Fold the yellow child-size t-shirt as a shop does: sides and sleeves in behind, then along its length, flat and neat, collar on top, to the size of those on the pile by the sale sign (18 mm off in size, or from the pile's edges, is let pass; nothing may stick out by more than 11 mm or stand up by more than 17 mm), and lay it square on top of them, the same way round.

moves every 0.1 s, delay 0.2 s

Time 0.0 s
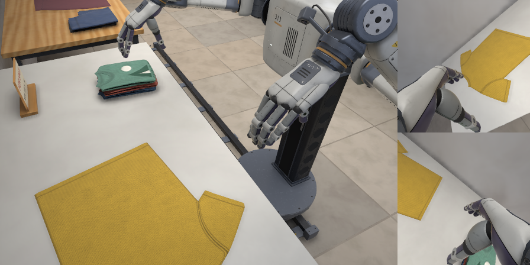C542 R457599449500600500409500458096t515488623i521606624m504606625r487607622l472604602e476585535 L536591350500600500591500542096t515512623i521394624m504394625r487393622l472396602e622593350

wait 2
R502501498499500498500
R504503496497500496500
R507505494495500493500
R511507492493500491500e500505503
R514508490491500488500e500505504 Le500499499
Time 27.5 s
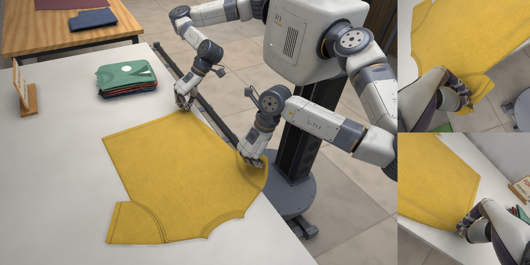C542 R488664463500600500413500451000t514542624i522549625m506550626r488547622l472549609e481617554 L541665399535592519580460544000t515461625i523449626m503452626r487453622l472451609e613615352

L502500503
hold
hold
R500500500
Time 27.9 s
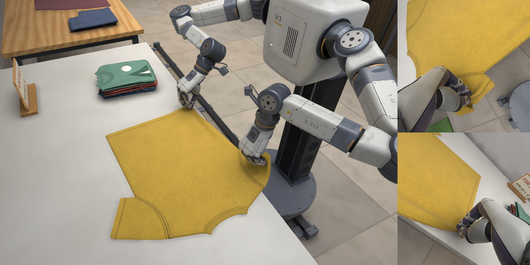C542 R490664465500600500413500451000t514542624i522549625m506550626r488547622l472549609e482617556 L543665401539590521579456543000t515461625i523449626m503452626r487453622l472451609e611616352

hold
R499499500501500498500 L498496499501500500500
R499498500502500497500 L496492497501499499500
R498497499502500496500 L494488496501499498500
R497496499503500495500 L492487496501500498500
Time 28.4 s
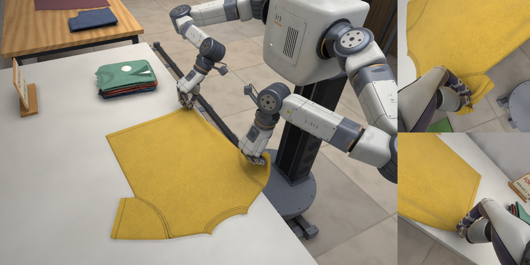C542 R490664465502600501413502451000t514542624i522549625m506550626r488547622l472549609e482617556 L543663401539589522578455543000t515461625i523449626m503452626r487453622l472451609e611615352

R496495499503500494500e497491496 L491486495501500498500
R496495498504500494500 L490485494502499497500
R495495497504500493500 L489484494502499497500
R494493497504500492500 L488484493502500497500
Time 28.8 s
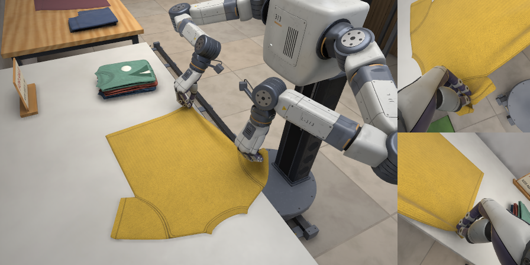C542 R489662465510599506413511451000t514542624i522549625m506550626r488547622l472549609e480614555 L539657399542588524576452543000t515461625i523449626m503452626r487453622l472451609e607615352

R493492496504500492500 L488485493502500496500
R493492495505499492500 L487485493502500496500
R492493495505499491500t507541475 L485486492502500496500
R490494495505500491500 L484486491502500496500e482494501
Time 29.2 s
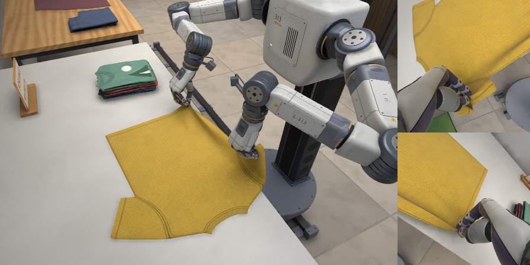C542 R486659464521597512416525452000t514543624i522549625m506551626r488547622l472549609e479611552 L534650396546585526574447542000t515461625i523449626m503452626r487453622l472451609e600614352

R489495494505500491500 L483486490502500496500e483489500
R489496494506500491500 L482487490502500496500e482486500
R489497494506500490500 L481490489502500496500e483486500
R489498494505500491500 L480493489502500497500e483486501
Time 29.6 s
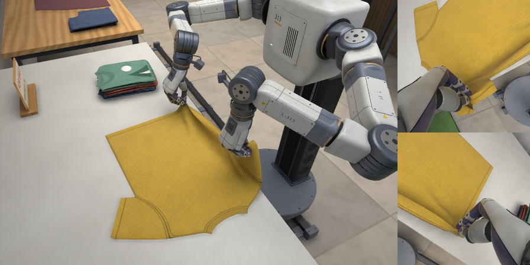C542 R483657461534592520420540454000t514543624i522549625m506551626r488547622l472549609e478609547 L527644392551581529570441540000t515461625i523449626m503452626r487453622l472451609e593610352

R489499493505500491500 L480495488502500497500e484489502
R489500494505500491500 L480497489502500497500e483490503
R489502494505500492500 L481501489502500496500e482491504
R490503494505501493500 L481504489502500497500e482496505
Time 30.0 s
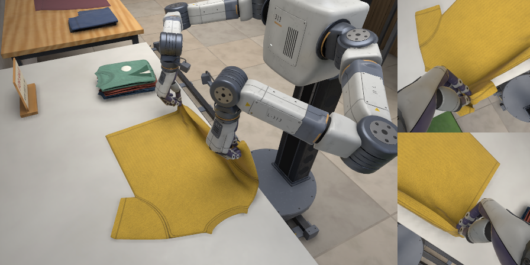C542 R479656459545585526426552458000t514544624i522549625m506551626r488547622l472549609e477609542 L520642388555577531567437538000t515461625i523449626m503452626r487453622l472451609e587606353

R491503495504501493500 L483505490502500497500e484498505
R491503496504500493500 L485506491501500497500
R492503496503500494500 L487506493501500498500
R494503496503500494500 L488507494501500498500
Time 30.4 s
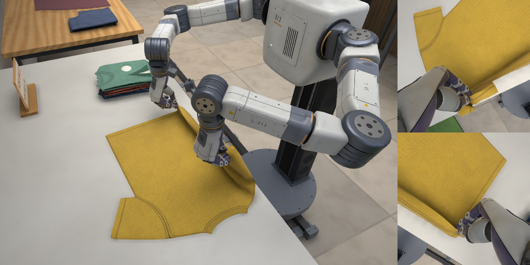C542 R475657457556577531433564462000t514544624i522549625m506552626r488547622l472549609e477609534 L512644383559573534564432536000t515461625i523449626m503452626r487453622l472451609e578604355

R495503497503500495500 L491507494501500498500
R496503497502500496500 L493506495
L496504497
R499501500501500500500 L499501500500500500500
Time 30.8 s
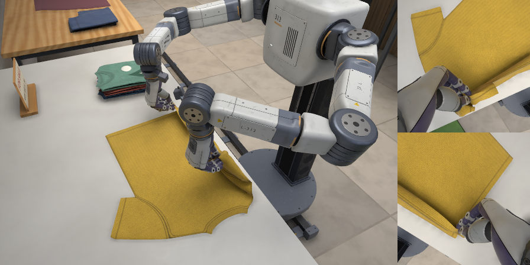C542 R473658456561572534438570465000t514544624i522549625m506552627r488547622l472549609e477609530 L508646381561571535562429535000t515461625i523449626m503452626r487453622l472451609e575605357

L500500501
R500500500
hold
hold
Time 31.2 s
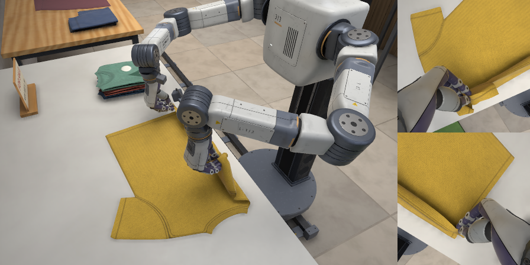C542 R472658456561571535438571465000t514544624i522550625m506552627r488547622l472549609e478609528 L507647381561571535562429535000t515461625i523449626m503452626r487453622l472451609e574605357

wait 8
R498500499500500499500 L497501498501500499500
R496500498501500498500 L493502496501500498500
R494501496502500497500 L490504494501500497500
R493502496502500497500 L488505493501500497500
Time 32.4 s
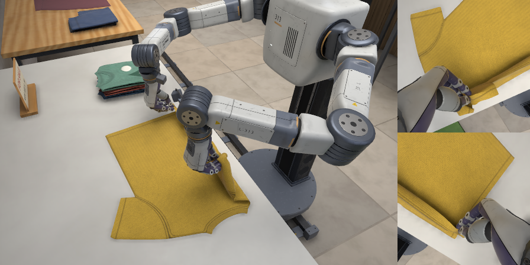C542 R472658456562571535438571465000t514544624i522550625m506552627r488547622l472549609e478609528 L507647381562570535561429535000t515461625i523449626m503452626r487453622l472451609e573605357

R493502496502500496500 L488507493502500497500
R493502497502499496500 L489508494502500497500
R494503496502499496500 L489510494502500497500
R495505497503500496500 L489512494502500497500
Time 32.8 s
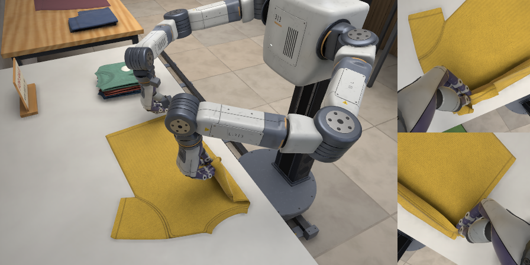C542 R469659454566566537443575468000t514544624i522550625m506552627r488547622l472549609e478609522 L502649378565566537558425532000t515461625i523449626m503452626r487453622l472451609e566606361

R496506497503500496500 L490514494502500496500
R496507498503500495500 L491514495502500496500
R496507498503500495500 L492515496502500496500
R496507498503500496500 L492515496502500496500
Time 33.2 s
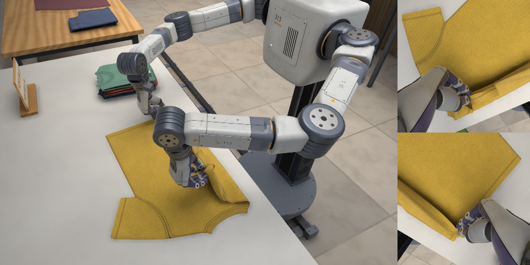C542 R467660453569561539447579470000t514544624i522550625m506552627r488547622l472549609e479610518 L498654376568562539554422530000t515461625i523449626m503452626r487453622l472451609e561607365

R497507498502500496500 L493515496502500496500
R497507498502500496500 L494515496501500497500
R497506499503500496500 L495514497501500498500
R498506499503500496500 L496512498501500498500
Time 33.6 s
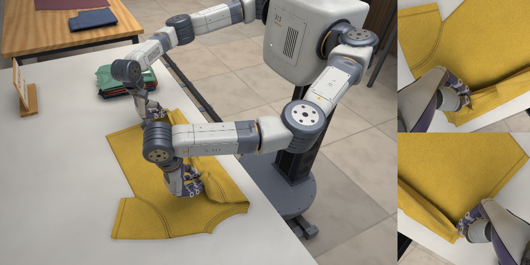C542 R466663452573555541453584473000t514544624i522550625m506552627r488547622l472549609e481611512 L495659374572556541549417528000t515461625i523449626m503452626r487453622l472451609e554608370

R498505499502500497500 L498510499
R499504499501500498500 L499508499500500499500
R500502499 L499504499
hold
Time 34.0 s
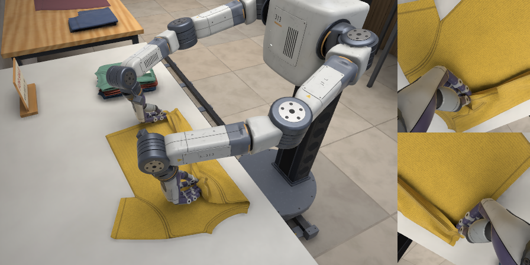C542 R465665452576549543458587476000t514544624i522550625m506552627r488547622l472549609e484611505 L493665373573553542546415526000t515461625i523449626m503452626r487453622l472451609e549610375

hold
hold
hold
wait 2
R497501499
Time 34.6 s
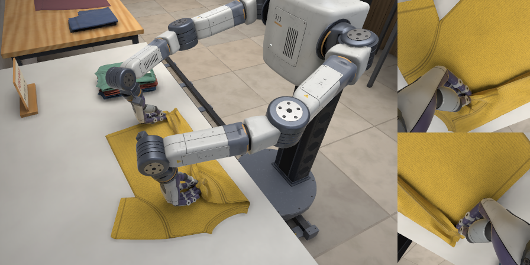C542 R465666451576549543458587476000t514544624i522550625m506552627r488547622l472549609e484611505 L493666373574553542546415526000t515461625i523449626m503452626r487453622l472451609e549610376

R494501498500500500500
R493501496499500501500
R494501496
R497500498500500501500
hold
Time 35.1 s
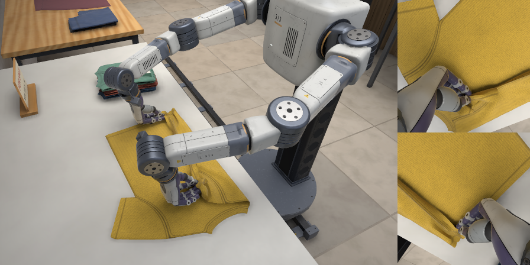C542 R463666451576549543457587476000t514544624i522550625m506552627r488547622l472549609e485611502 L493666373574553542546415527000t515461625i523449626m503452626r487453622l472451609e549610376

hold
hold
R500499500t507538477i496476487l500501500 Lt503477490i497513494
R500498500499500500500t505524487i498490496m499494495r499507500l498506501 L500499500t502487494i498505497m501499498r499494501l499494501
R499498500499500501500t502498498i500507500m498509499r499518502l499515501 L500497500500500501500t501504498i499491500m501488499r500487501l499486501
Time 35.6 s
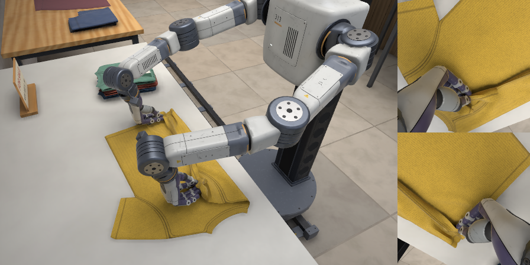C542 R462666450575550543456586476000t514544624i522550625m506552627r488547622l472549609e485610501 L493666373574553542546415526000t515461625i523449626m503452626r487453622l472451609e549610376

R499497500t501480501i499518500m499519500r500522500l500522500 L500496500499500502500t500515500i499488499m501483500r499479500l500479500
R500497500499500501500t502477501i499519499m500517499 L500497500t500519501i499482499m501481500r500484499
R500498500499500502500t501479502i499516499m500516500l501508499 L499497499499500501500t500514501i499487500r501489499l501492499
R498499500499500503500t500492500i500506499m500514500l501503499 L498498499499500502500t500505500i499493500m501489500l501496500
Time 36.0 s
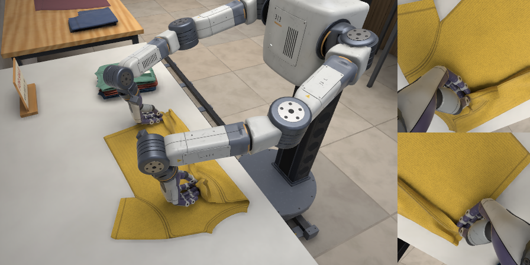C542 R462664450575552542455586475010t515535623i522561626m504560625r487565623l471567610e484610503 L493664373573555541548416527013t515468624i522440625m504440625r487437622l471434610e550610374

R497498498498500503500t500499500i500501500m500513501 L497498499498500504500m500491501
R495498497497500504500m500512501 L496498497497500505500m500492501r500499500
R494497497496500506500m500510502 L494497496496500506500
R492496496496500508500i500499500e496493513 L492496496496500507500
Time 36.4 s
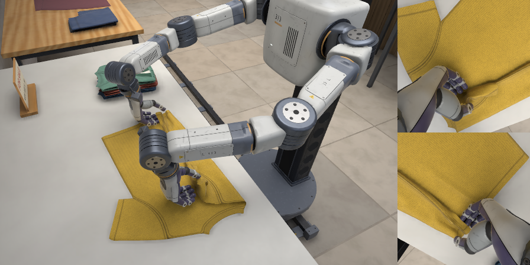C542 R462663450572556541451583472033t515523624i521571625m504570623r487570622l472572609e483609507 L492663372570559540551419529032t515477624i521430625m504430624r488430622l472428610e552609372

R492495496495500509500m499505502 L492494496496500508500m500498501
R492494495494500509500m499501501 L492493495495500509500m500502500
R491492495494500510500m500495500 L492492495495500510500m500504500
R490491494494500510500m500492500 L490492495495500509500m500505500e507492493
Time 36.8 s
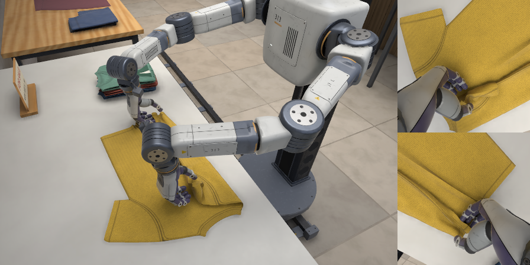C542 R459662448566565538443576468036t515523624i521570625m504578625r487570622l472572609e481607510 L489662371565567537558426533035t515477624i521430625m504425625r488429622l473427610e555608370

R490491494495500509500 L490492494495500508500m500503500
R490492495495500508500 L489492494496500508500
R491493495495500508500 L490493495497500507500
R494496497 L494495497498500504500
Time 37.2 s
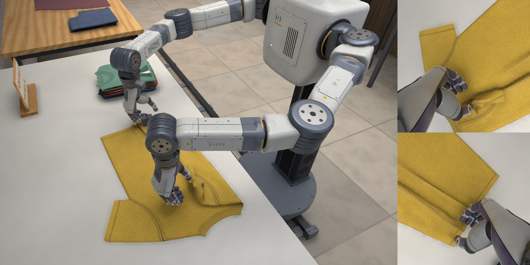C542 R454658445554578531432563462032t515523624i521570625m504571626r487570622l472572609e479605515 L485658368554578530568438539032t515477624i521430625m504430625r488429622l473427610e558605366

hold
hold
hold
hold
